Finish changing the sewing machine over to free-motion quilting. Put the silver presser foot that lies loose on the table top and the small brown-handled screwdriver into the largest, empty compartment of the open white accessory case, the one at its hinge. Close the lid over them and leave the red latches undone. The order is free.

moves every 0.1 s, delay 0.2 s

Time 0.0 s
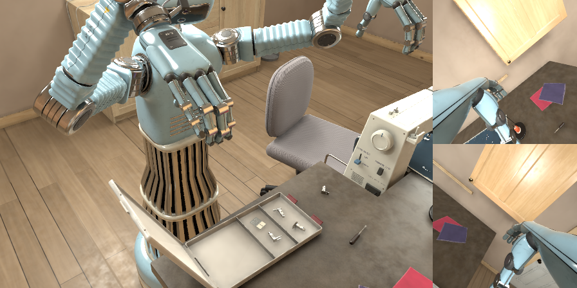C537 R494585385500600500562500421108t516523626i525655627m507655627r489656622l472656603e423598413 L604584471500600500438500579108t516477626i525345627m506345627r489344622l472344603e586602538

hold
Li499500500m500502500
Li497500500m499522502r500512503l500503502
Li494500500m498556492r499548501l502530515
Li493500500m500572471r500579477l507571508
Lm502559455r501574450l509587472
Li497500500r502542453l504559448
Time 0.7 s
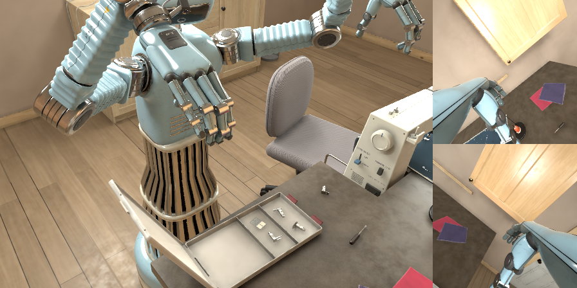C537 R494585385500600500562500421108t516523626i525655627m507655627r489656622l472656603e423598413 L604584471500600500438500579088t516477626i519345627m505401618r488395621l475379618e586602539

Lr501512477l502522458
L500500500m500503494r501501496l501503482
Lr501501497l502500497
Lt500499500i500504500r501501495l501500494
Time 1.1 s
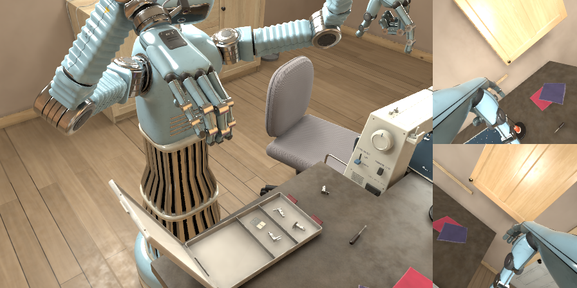C537 R494585385500600500562500421108t516523626i525655627m507655627r489656622l472656603e423598413 L604584471500600500438500579073t516477627i516345627m507430583r490436577l479439569e586602539

L499506498t500490500i500512500e501503505
L500515495t500489500i500512500e502506511
L501527490500499500500t500490500i500512500e502507521
L501537486500498500500t500488501i500512500e502507524
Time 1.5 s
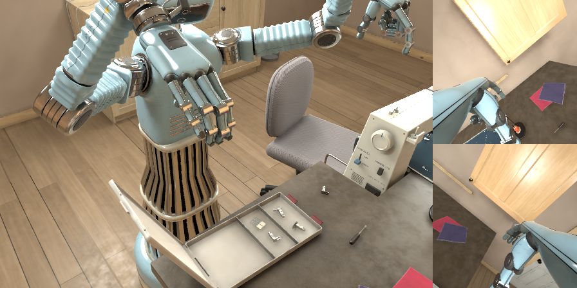C537 R494586385500600500562500421108t516523626i525655627m507655627r489656622l472656603e423598413 L604587470500600500438500579059t516469627i516355627m507431581r491437572l479439563e587603541

L500544484t500491501i500512500e503515519
L499546483499499500500i500512500e503521511
L501548482t500494498i500512500e503525505
L501548481500499501500t500493500i500512500e502522502
